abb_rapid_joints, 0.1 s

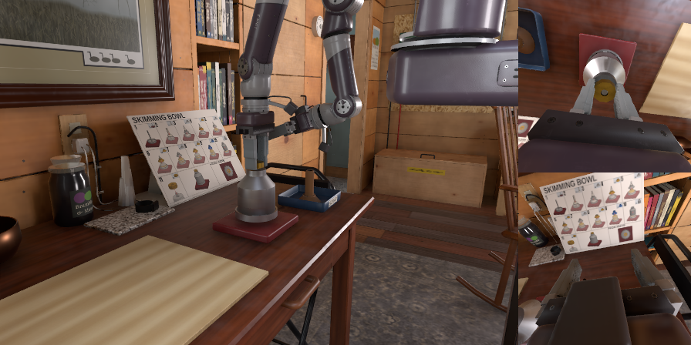R joints 0 45 49 98 0 -80 0, 512 -189 972, 93 0 -37, 0 -100 0, 94. L joints -21 43 34 78 1 25 18, 452 39 927, 0 0 -100, 4 100 0, 36. Torso joints 836. Base. Camera 12 752 1103, 50 -83 -23, -86 -52 -1
T_ROB_R: MoveAbsJ [-0.3,45.4,49.3,97.7,0.4,-80.5,0.3], vmax, fine, tool0;
T_ROB_R: g_MoveTo 94.0;
T_ROB_L: MoveAbsJ [-20.9,43.2,34.0,77.6,0.5,25.3,18.0], vmax, fine, tool0;
T_ROB_L: g_MoveTo 36.5;
Set_torso [835.6];
Set_base [0.0,0.0,0.0];

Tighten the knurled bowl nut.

T_ROB_R: MoveAbsJ [-0.2,45.4,49.2,97.6,0.3,-80.4,0.3], vmax, fine, tool0;
T_ROB_L: MoveAbsJ [-21.2,43.4,33.9,77.2,-0.7,25.4,-9.5], vmax, fine, tool0;
T_ROB_L: g_MoveTo 25.5;
Set_base [0.1,-0.1,0.0];
